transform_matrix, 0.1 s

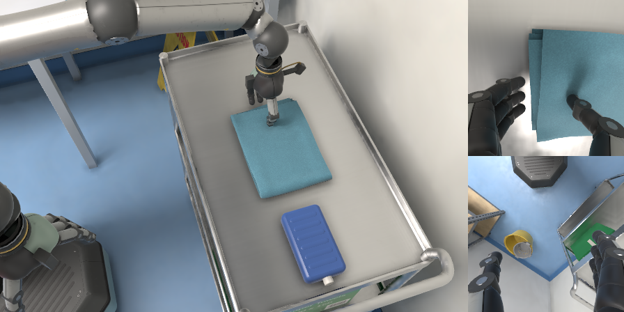R 485 31 1114, 0 0 -100, 0 100 0, 126, tips 0 -75 145, 23 74 147, 0 74 147, -23 74 147. L 588 633 882, 2 -3 -100, 70 -72 4, 60, tips 0 40 145, 23 -38 146, 0 -38 146, -23 -38 147. Camera 844 -19 1812, -24 45 -86, 89 46 -1
right matrix: -1.000 -0.001 -0.002 0.485 -0.001 1.000 -0.002 0.031 0.002 -0.002 -1.000 1.114; gripper: 0.126; thumb: 0.000 -0.075 0.145; index: 0.023 0.074 0.147; middle: 0.000 0.074 0.147; ring: -0.023 0.074 0.147
left matrix: 0.717 0.697 0.020 0.588 0.697 -0.716 -0.030 0.633 -0.007 0.035 -0.999 0.882; gripper: 0.060; thumb: 0.000 0.040 0.145; index: 0.023 -0.038 0.146; middle: 0.000 -0.038 0.146; ring: -0.023 -0.038 0.147

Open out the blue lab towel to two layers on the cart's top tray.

right matrix: -1.000 -0.001 -0.001 0.484 -0.001 1.000 -0.001 0.031 0.001 -0.001 -1.000 1.114
left matrix: 0.716 0.697 0.019 0.587 0.698 -0.716 -0.030 0.632 -0.007 0.035 -0.999 0.881; thumb: 0.000 0.039 0.144; index: 0.023 -0.039 0.146; middle: 0.000 -0.039 0.146; ring: -0.023 -0.039 0.146
